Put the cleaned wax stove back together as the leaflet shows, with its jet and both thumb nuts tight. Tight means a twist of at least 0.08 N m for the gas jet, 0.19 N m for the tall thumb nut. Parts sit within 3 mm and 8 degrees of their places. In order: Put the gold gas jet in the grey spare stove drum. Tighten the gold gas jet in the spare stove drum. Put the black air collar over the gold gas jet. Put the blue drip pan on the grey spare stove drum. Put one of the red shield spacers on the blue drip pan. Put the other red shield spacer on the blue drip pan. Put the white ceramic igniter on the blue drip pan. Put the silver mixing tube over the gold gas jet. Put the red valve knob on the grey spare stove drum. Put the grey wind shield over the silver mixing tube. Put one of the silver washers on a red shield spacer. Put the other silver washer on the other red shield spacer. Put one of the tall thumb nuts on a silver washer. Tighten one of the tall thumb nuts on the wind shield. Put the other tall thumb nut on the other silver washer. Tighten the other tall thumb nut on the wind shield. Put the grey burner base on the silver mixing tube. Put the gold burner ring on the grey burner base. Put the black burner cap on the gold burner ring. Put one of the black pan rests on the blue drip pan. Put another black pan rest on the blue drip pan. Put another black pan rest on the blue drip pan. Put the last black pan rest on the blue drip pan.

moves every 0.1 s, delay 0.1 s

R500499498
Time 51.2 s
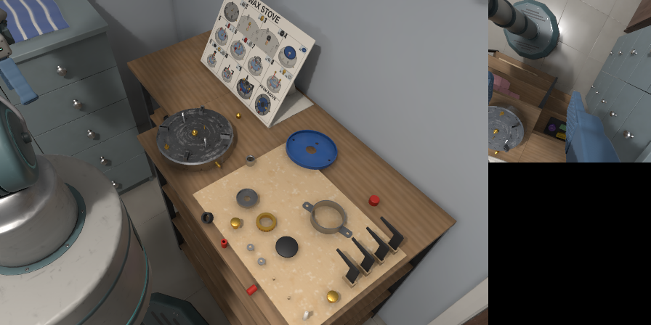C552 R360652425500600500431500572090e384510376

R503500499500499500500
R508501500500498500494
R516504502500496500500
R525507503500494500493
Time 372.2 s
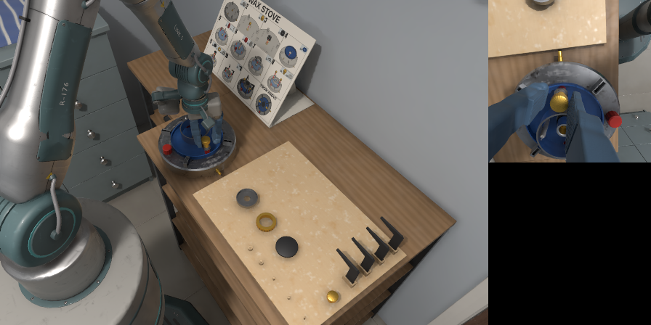C552 R467698421500600500402500480031e443551379

R505493503
R506497503
R506499502
R505499502
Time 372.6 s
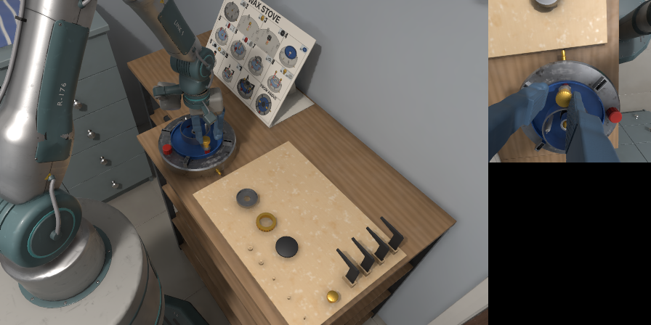C552 R469696423500600500402500480031e444551379

hold
hold
hold
hold
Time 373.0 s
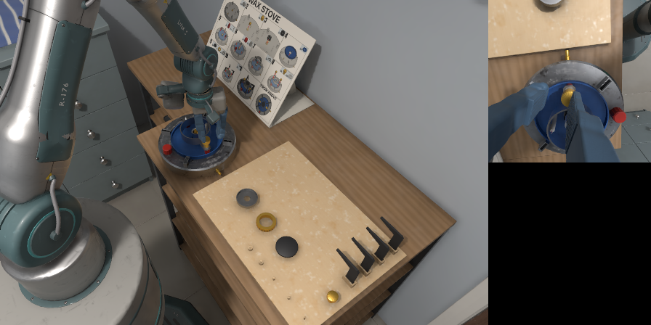C552 R470696423500600500402500480031e444551379

R500500498
R500502498
R500503499500500499500
R500503499
R500503499500501500500
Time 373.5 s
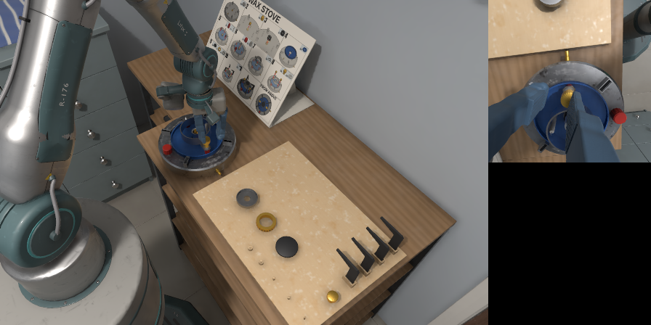C552 R470696423500600500402500480031e444551379

R500503499500510500500
R500503499500521500500
R500503499500533500500
R500503499500543500500
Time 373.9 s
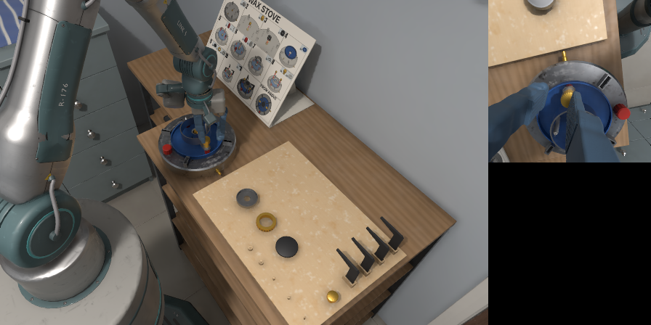C552 R470696423500600500400500501031e444551379

R500503499500550499500
R500503499500553499500
R500503499500553500500
R500503499500553500500
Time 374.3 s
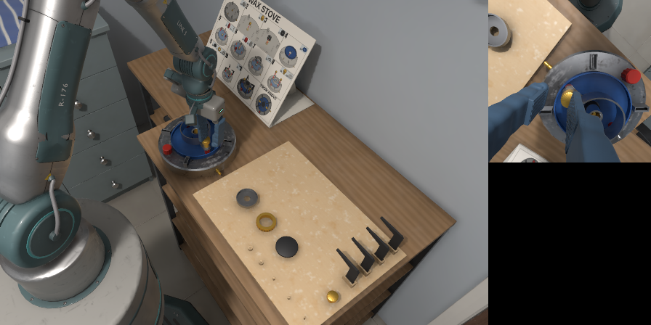C552 R470696423500600500427500568031e444551379

R500503499500554499500
R500503499500554499500
R500503499500553500500
R500503498500553500500
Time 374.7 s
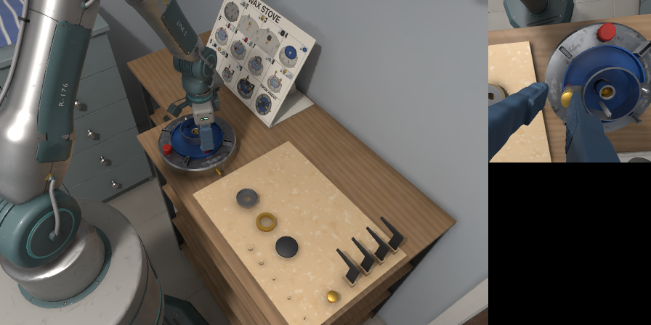C552 R470696423500600500497500600031e444551379

R500503498500553500500
R500503498500553500500
R500504498500554500500
R500504498500553500500
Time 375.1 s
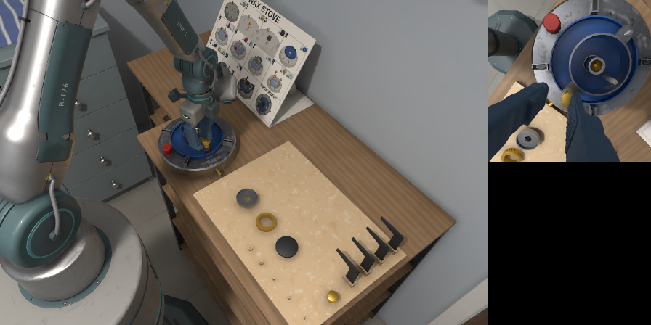C552 R470696423500600500569500573031e444551379

R500504498500551500500
R500504498500548500500
R500504498500539500500
R500504498499528500500
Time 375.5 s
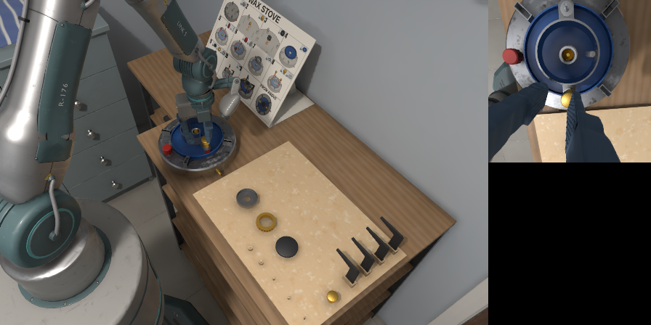C552 R470696423501600500600499508031e444551379

R500504498499515500500
R500504498500505500500
hold
hold
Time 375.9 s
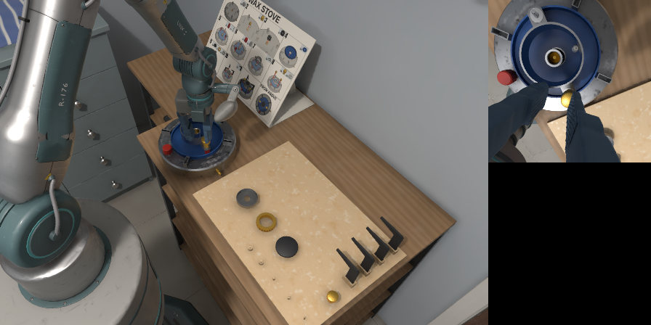C552 R470696423501600500599499489031e444551379

R499499498
R499496499500499501500
R499495499500490500500
R500496499500480500500
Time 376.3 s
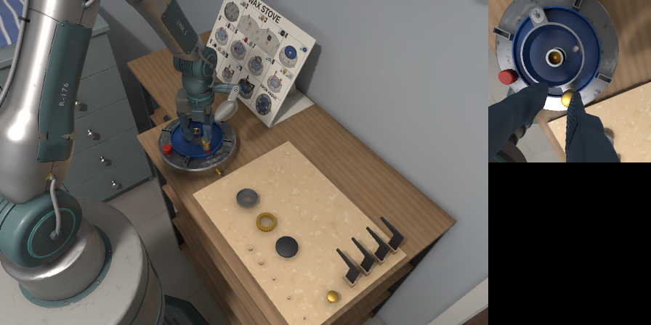C552 R470696423500600500600500495031e444551379

R499498499500468500500
R500499499500458500500
R500499499500452500500
R500499498500450500500
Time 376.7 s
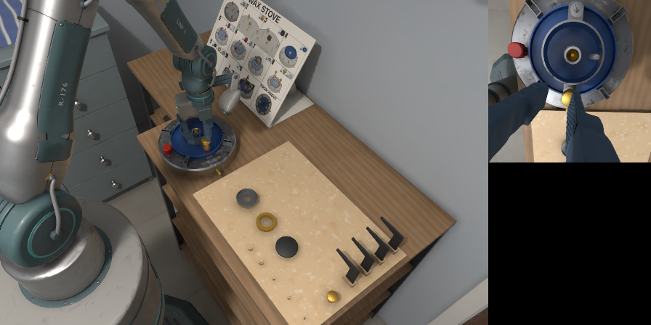C552 R470696423500600500586500551031e444551379

R500499498500449500500
R500499499500449500500
R500499499500449500500
R500499499500449500500
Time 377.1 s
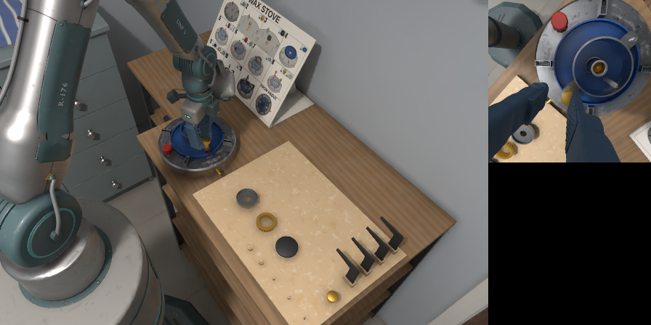C552 R470696423501600500526500596031e444551379

R500499499500449500500
R500499499500449501500
R500499499500449501500
R500499499500449500500
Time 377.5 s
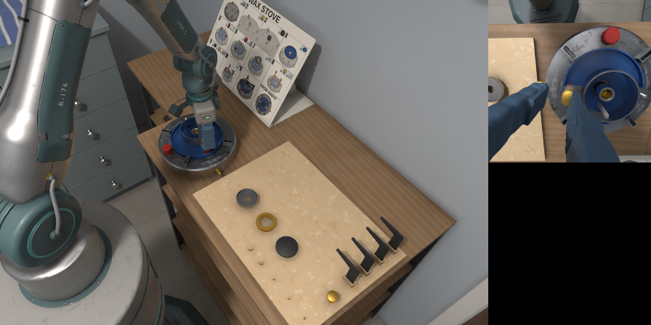C552 R470696423500600500452500588031e444551379

R499498499500449500500
R499498499500449500500
R500499499500449500500
R500499499500449500500
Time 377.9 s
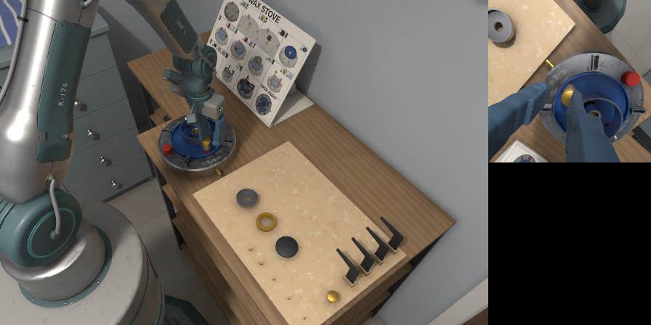C552 R470696423501600500404501530031e444551379

R500499499500450500500
R500498498500450500500
R500499498500449500500
R500499499500449500500
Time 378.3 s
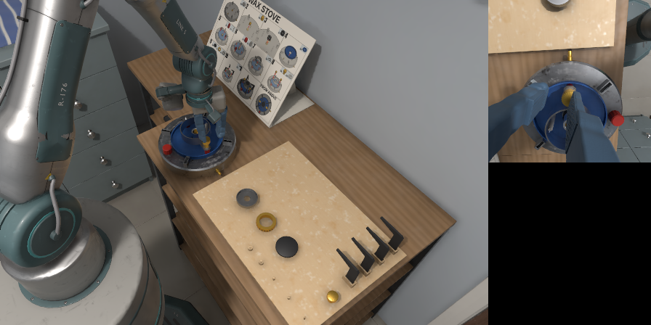C552 R470695423501600500410501455031e444551378

R500499499499449500500
R500498499499449500500
R499498499500449500500
R499499499500449500500
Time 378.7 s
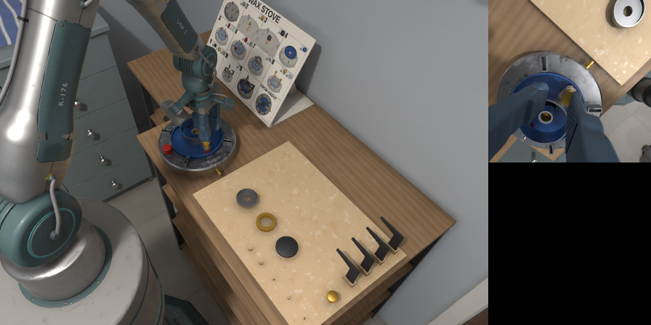C552 R470695423500600500467500406031e444551378

R499499499500449500500
R500499499500449500500
R500499499500451500500
R500499499500454500500
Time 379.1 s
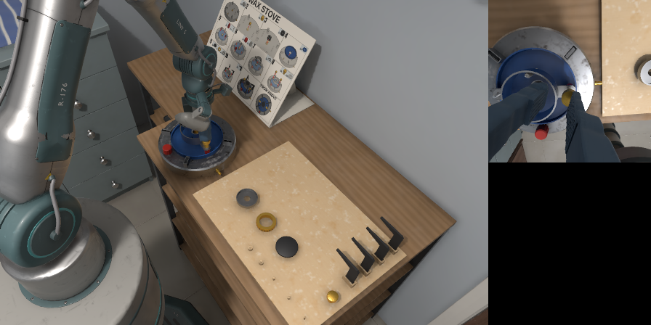C552 R470695423500600500541500409031e444551378

R500499499500463500500
R500499498500474500500
R500499498500486500500
hold
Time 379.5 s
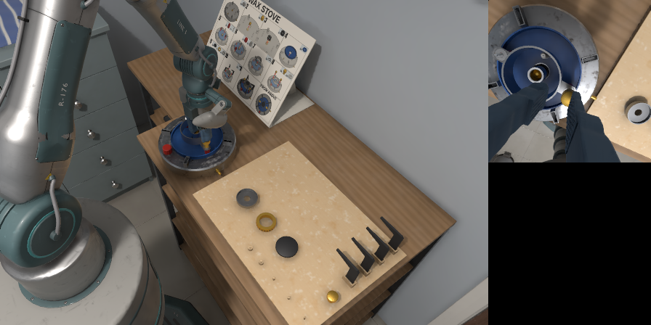C552 R470696423500600500574500433031e444551378

hold
R499502499
R499505500500502500500
R500504499500510500500
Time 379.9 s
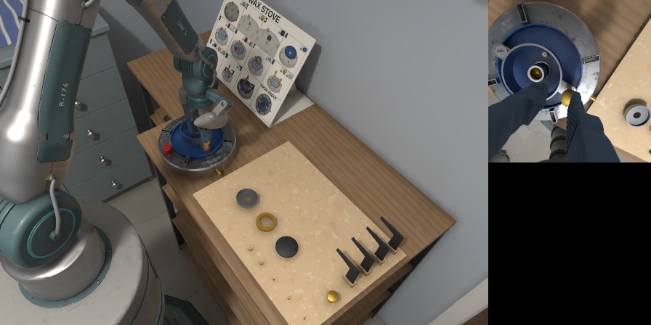C552 R470696423500600500574500432031e444551379

R500502499500521500500
R500503499500533500500
R500503499500543500500
R500503499500549500500
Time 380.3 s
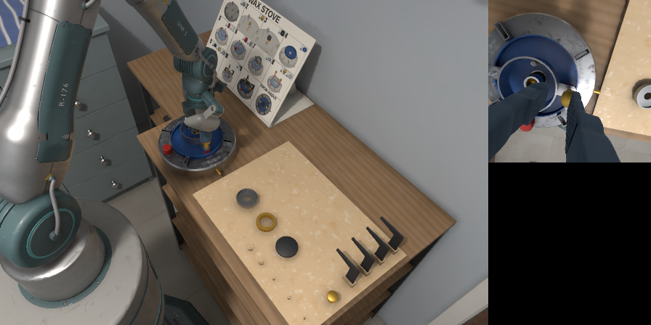C552 R470696423500600500537500407031e444551379

R500503499500552500500
R500503499501553500500
R500503499501554499500
R500503499500554500500
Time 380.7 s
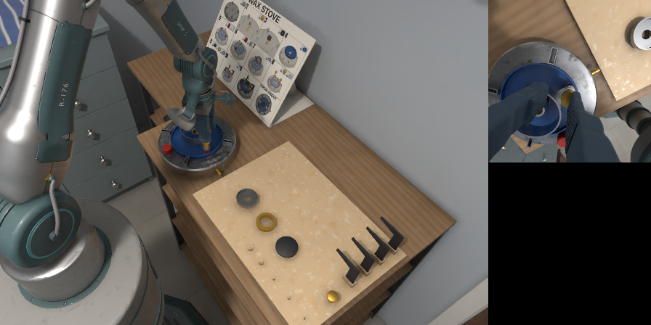C552 R470696423500600500460500408031e444551379

R500503499500553500500
R500503499501553500500
R500502499501553499500
R500502499500553499500
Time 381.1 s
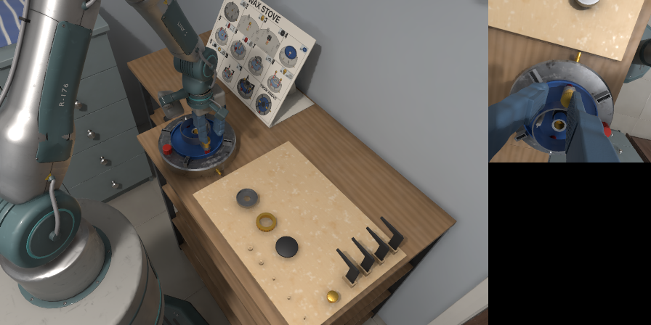C552 R470697423500600500407500463031e444551379

R500502499500553500500
R500502499501553500500
R500502499501553499500
R500502499500553499500
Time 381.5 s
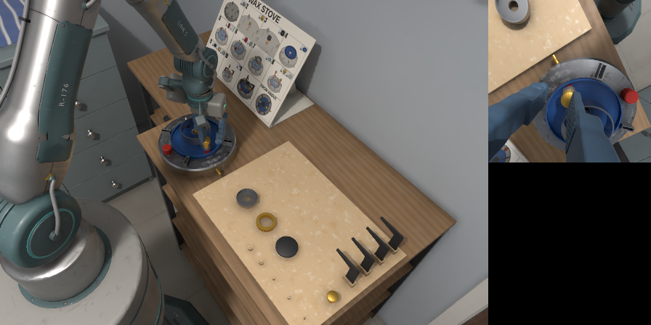C552 R470697423500600500408500540031e444551379

R500502499500553500500
R500502499501553500500
R500502499500553499500
R500502499500553500500
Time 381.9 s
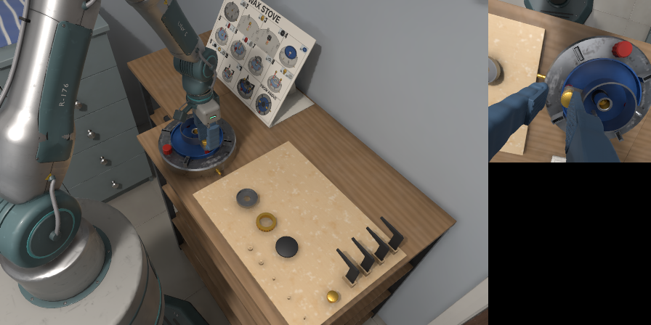C552 R470697423500600500463500593031e444551379

R500503499500553500500
R500503499500553499500
R500503499500553499500
R500503499500553500500
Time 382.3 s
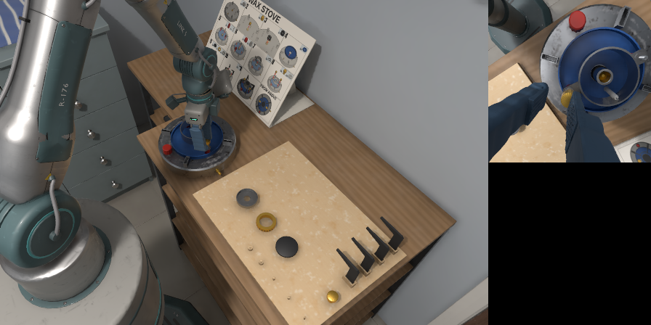C552 R470697423501600500540500592031e444551379

R500503499500553500500
R500503499500554500500
R500503499500553500500
R500503498500551500500
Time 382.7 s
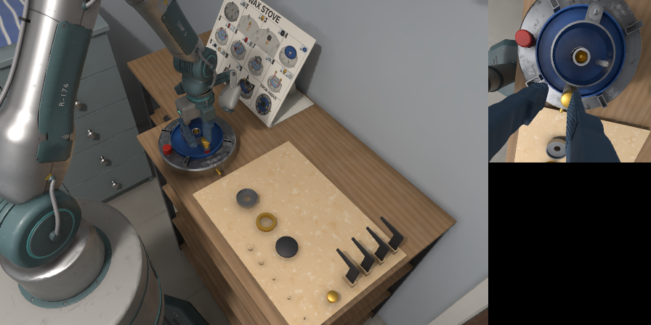C552 R470697423500600500593500536031e444552379

R499503498500548500500
R499502498500539500500
R499502498500528500500
R499502498500515500500
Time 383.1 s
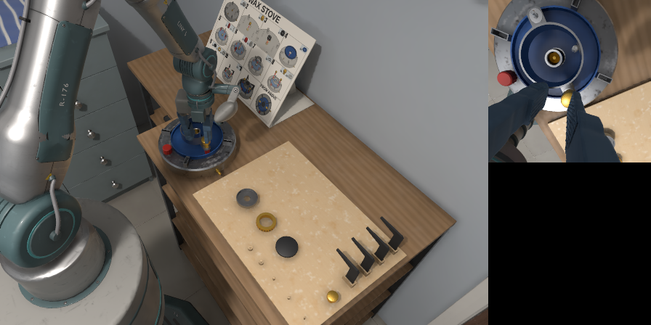C552 R470697423501600500598499480031e444551379

hold
hold
R500498498
R500495498500498500500
R500495499500490500500
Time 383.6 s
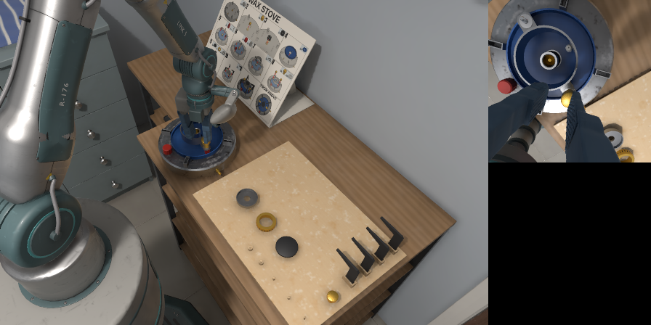C552 R470696423500600500597499476031e444551379

R499497499500480500500
R499499499500467500500
R499499499500457500500
R500498499500451500500
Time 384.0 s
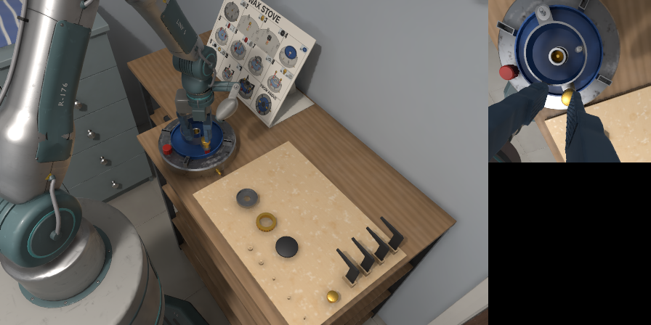C552 R470696423501600500599500513031e444551379

R500498499500449500500
R500499499500448500500
R500499499500448500500
R500499499500448500500
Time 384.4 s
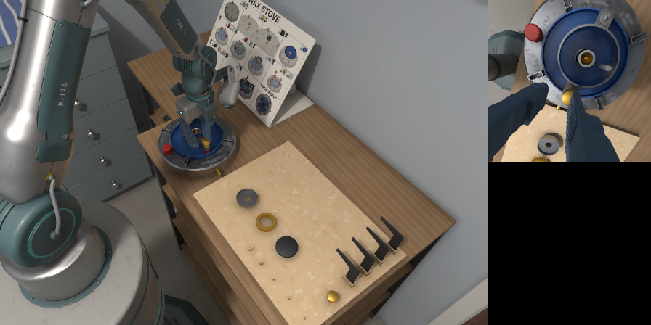C552 R470696423501600500562500578031e444551379

R500499499500448500500
R500499499500448500500
R500499499500447500500
R499499499500447500500
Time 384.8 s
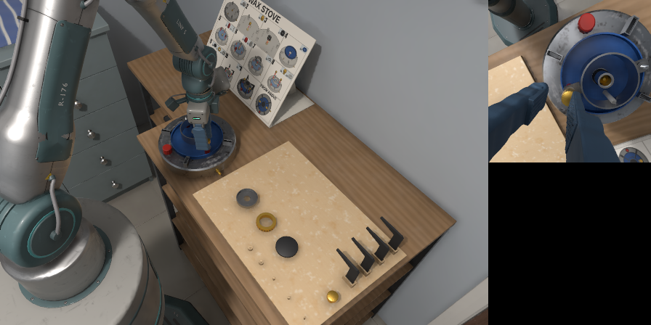C552 R470696423501600500488500599031e444551379

R499499499500448500500
R500499499500448501500
R500499499500448501500
R500499499500448500500
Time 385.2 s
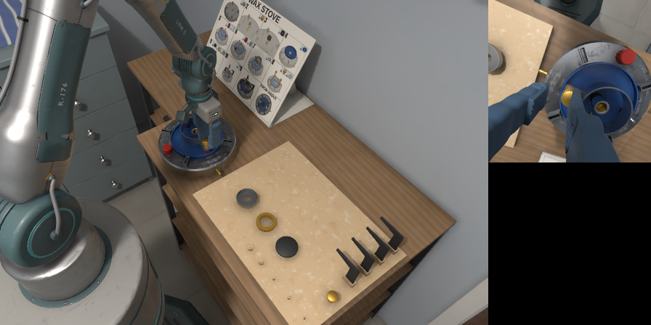C552 R470696423500600500421500562031e444551379

R500498499500448500500
R500498499500448500500
R500499499500448500500
R499499498500447500500
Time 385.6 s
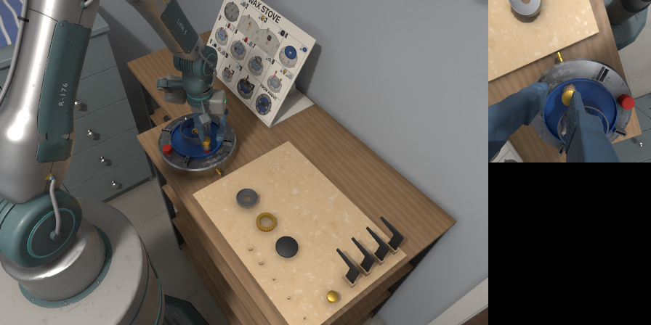C552 R470696423500600500401500488031e444551379

R499499498500447500500
R499499498500448500500
R500499499500448500500
R500499499500448500500
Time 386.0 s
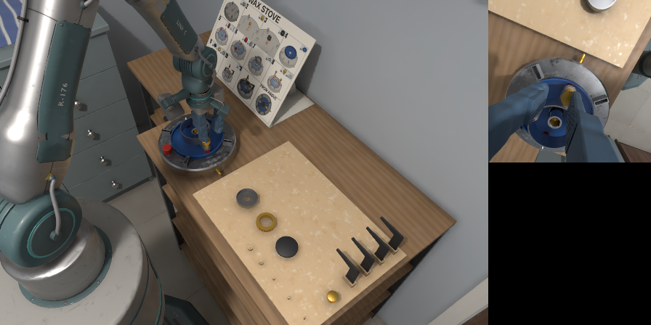C552 R470696423500600500438500421031e444551379

R500499499500448500500
R500499499500448500500
R500498499500448499500
R500498499500450499500
